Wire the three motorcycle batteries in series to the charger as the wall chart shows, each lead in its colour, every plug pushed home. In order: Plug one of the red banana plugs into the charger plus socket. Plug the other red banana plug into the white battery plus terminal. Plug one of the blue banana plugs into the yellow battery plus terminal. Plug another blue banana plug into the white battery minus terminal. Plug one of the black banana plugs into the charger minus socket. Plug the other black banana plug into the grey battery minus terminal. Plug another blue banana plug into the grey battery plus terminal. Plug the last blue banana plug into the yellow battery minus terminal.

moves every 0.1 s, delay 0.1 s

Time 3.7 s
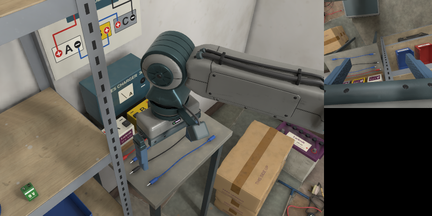C546 R501629338501600502420502441110e583581305

hold
R500502504501500501500
R501506511502499501500
R502511520503499502500
R502515529504499504500
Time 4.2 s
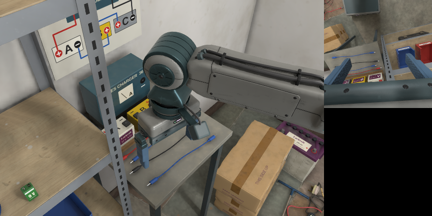C546 R501631342499600505420502440110e583581305

R503517535505498505500
R503519538506498506500
R502520540506498506500
R501520540506498505500
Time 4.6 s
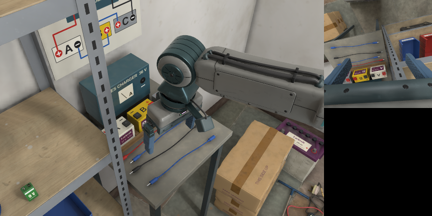C546 R503638356492599512421501438110e585581306

R501521540507498505500
R501521540507497506500
R502520539506497506500
R502519539506498506500
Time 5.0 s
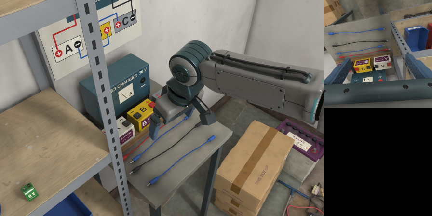C546 R504648376483596521424501435110e582581308

R501520540507498506500
R502520540507498506500
R502520539507498505500
R502519539506498505500
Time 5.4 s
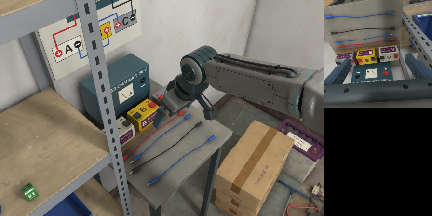C546 R505657393475592530426502433110e576582311

R501519538506498506500
R502518536506498506500
R502515529505499504500
R501511521504499503500
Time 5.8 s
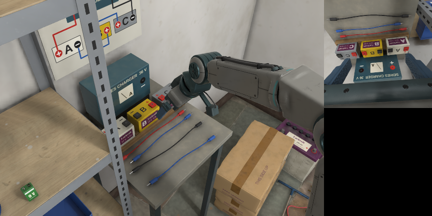C546 R506664408468587536428502431110e569583316

R500506513
hold
hold
hold
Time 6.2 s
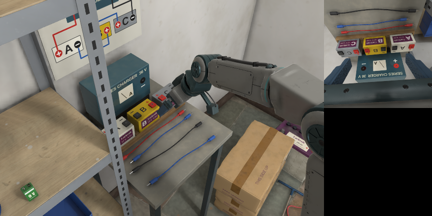C546 R506666412466586538428502430110e567584318

R500500500500500500460
R498502499500497500460
R495505499501494499460
R492509498501492498460
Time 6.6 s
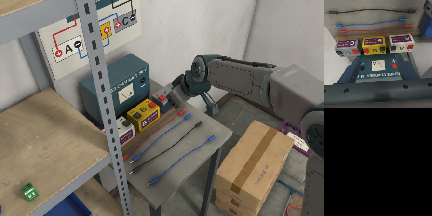C546 R505667411465586537431503427050e567584318

R490511498501489497474
R489513497501486496500
R488514497501485496500
R487514498502485496500
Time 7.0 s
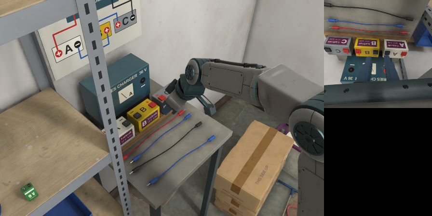C546 R501672410464588532445507417024e564585321

R488513498502485496500
R488514498501485496500
R488514497501485496500
R488514498502485496500e486507508
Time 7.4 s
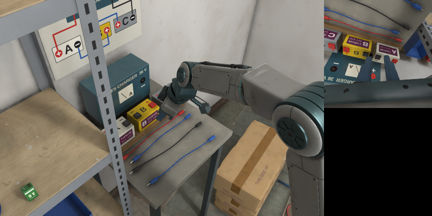C546 R495679409463590524468512406024e558588327

R488514497502485496500
R487514496501485496500
R488514498501486496500
R488514498501486496500
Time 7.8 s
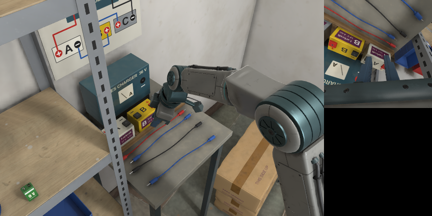C546 R491684408463591519488515402024e554591329

R487514497502485496500
R488514498502485496500
R489513498501485496500
R489514497501485496500
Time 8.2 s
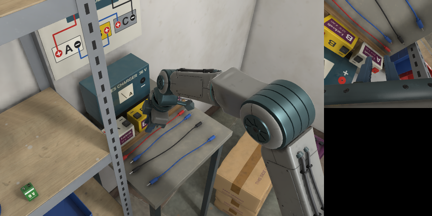C546 R485691407466593511514517402024e548595335

R488514497501485496500
R489515498501485496500
R488516498502485496500
R486519497502485496500
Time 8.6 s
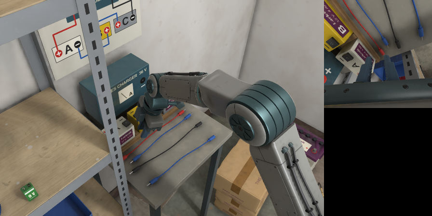C546 R480698406470595506537517409024e543600340

R482523495501485496500
R480528495501485496500
R479531494502486496500
R480531494502486497500
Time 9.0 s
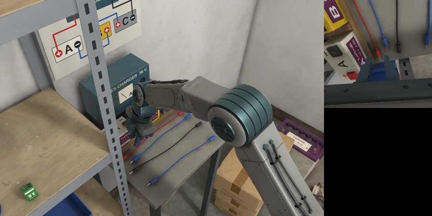C546 R472710404476597502558516420024e534608345

R481529494501487497500
R485523496501491497500e482518504
R489516497501494499500
R495508498501496500500
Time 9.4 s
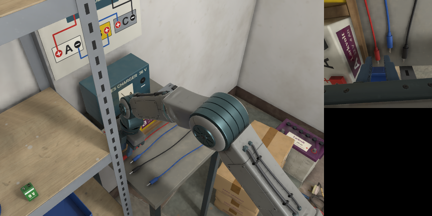C546 R465720401479598499570514430024e527615348

hold
R500500500
hold
R500500500
R500502500
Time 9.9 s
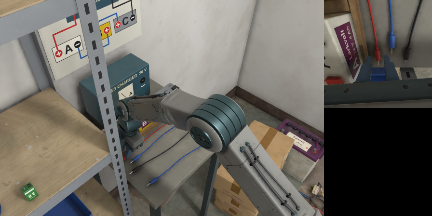C546 R465721402479598500571515431024e527616348

R499504499
R499506500
R498508500
R498510500
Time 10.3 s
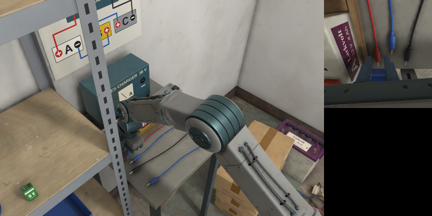C546 R465723402479598500571515431024e527616348

R497511499
R498510500
R498509500
R499507500500499500500
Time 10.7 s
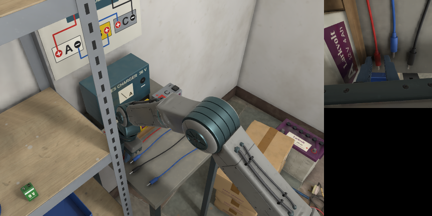C546 R464728401479598500571515431024e525619350

R499505500
hold
hold
R500502501500500500477
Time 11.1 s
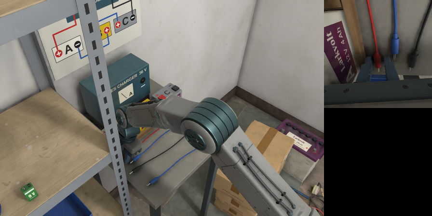C546 R463729401479598499571514431024e524620350

hold
hold
R499501500
hold
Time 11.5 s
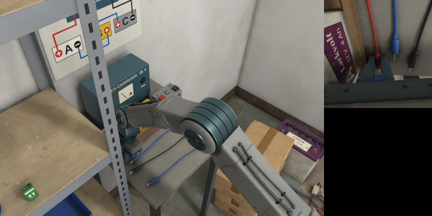C546 R464729401480598499571514431012e524620351

hold
R500496500
R501491500
R503483501
R504478501500501500500
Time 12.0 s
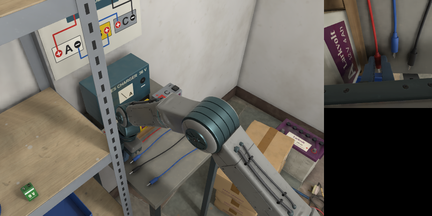C546 R464726401479598499571515431012e525619350

R504477501500502500500
R505479501499504500500
R504482502499508500500e502492492
R503485503499511499500
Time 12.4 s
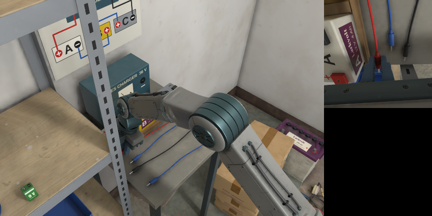C546 R466717402479598500568514428012e528614348

R502489503499514499500
R502491504499516500500
R503493504498517500500
R502493504498517500500
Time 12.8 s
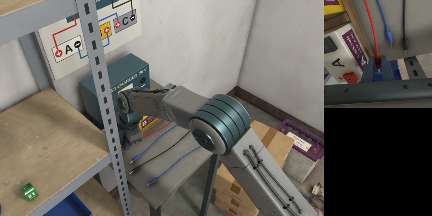C546 R466712404480598503550513414012e528612344

R502493504499517500500
R502492504499517500500
R502492504499517500500
R502492504498516499500
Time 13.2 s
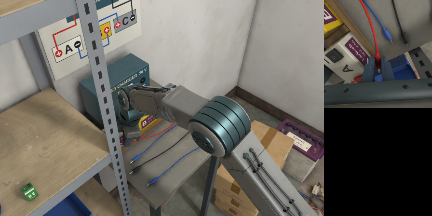C546 R467709405481598506523510403012e527611342

R502492504498516499500
R502493504499517500500
R503493504499517500500
R503492504499517500500
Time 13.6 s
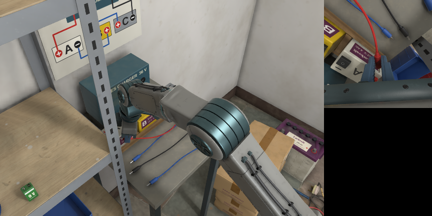C546 R468706407483598508502508400012e527611340

R502492505498517500500
R502493504498517500500e494502494
R502493504499516499500
R502492504499516499500
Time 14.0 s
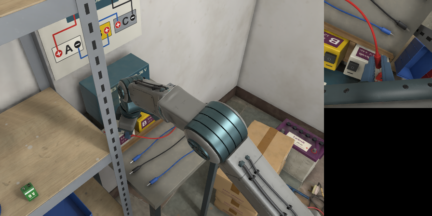C546 R469702409486598510473506404012e524611338

R503492504498517500500
R503493504498517500500
R502493503499517500500
R502493504499517500500
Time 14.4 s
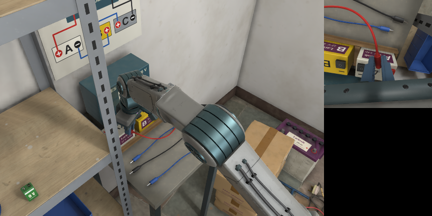C546 R470699411489599511450504414012e523612336

R503493504499516500500
R503494504499514500500
R501495502499511500500
R501496501499507499500
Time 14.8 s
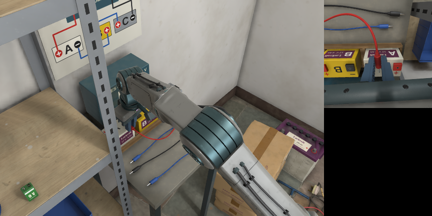C546 R470696413491599512434503425012e523612336

R501498501499504500500
hold
R500500500500500500500
hold
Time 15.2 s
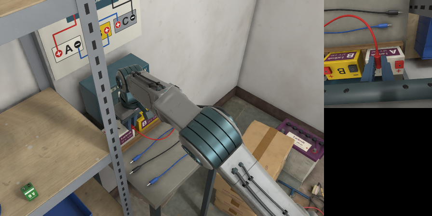C546 R471696413491599511430502429012e522613336

B501500500
B510500500
B524500500
B539500500
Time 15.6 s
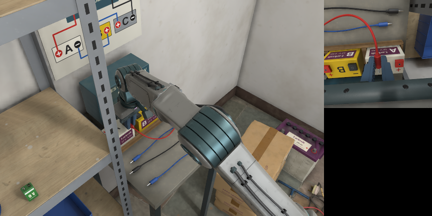C546 R469695415491599512430502429012e521613337

B547500500
B546500500
B536500500
B521500500
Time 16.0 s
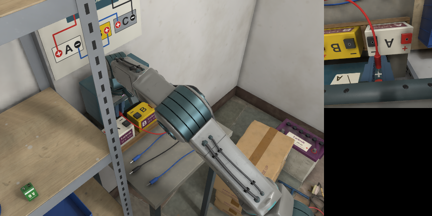C546 R457696432492599511430502428012e508613355

hold
hold
hold
hold
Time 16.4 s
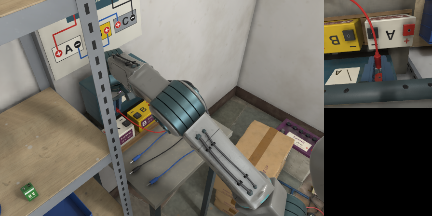C546 R456696433492599511430502428012e507613356

hold
hold
R499500501
R498500502
R498500503
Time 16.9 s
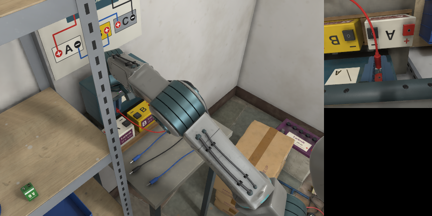C546 R456696433492599511430502428012e507613356

R497500503499500499500
R496500504
R496501504
R498500503
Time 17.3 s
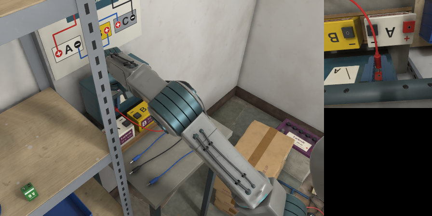C546 R454696435493599510430502428012e506615358

R498499502
hold
hold
hold
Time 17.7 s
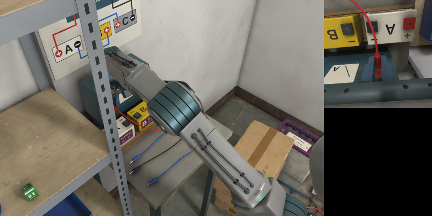C546 R453696436493599510430502428012e506616359

R500500501
R499501502499501499500
R498501502
R498500502500500500500
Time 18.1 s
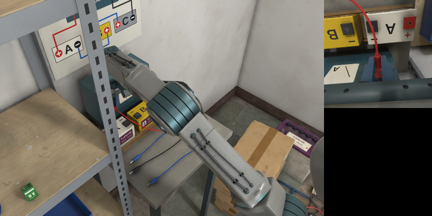C546 R453696436493599510430502429012e505617360

R498499502
R498499503
R497500503
R498499503
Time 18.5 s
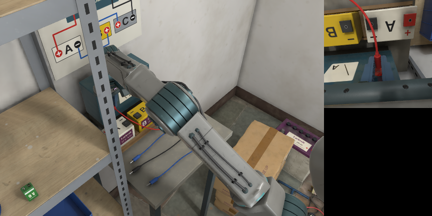C546 R452696437493599509430502429012e505618361

R498499503
R497499503
R497500504
R497500503
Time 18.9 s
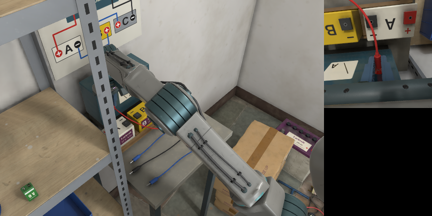C546 R451696438493599509430502429012e504619362

R497500503
R496500504
hold
hold
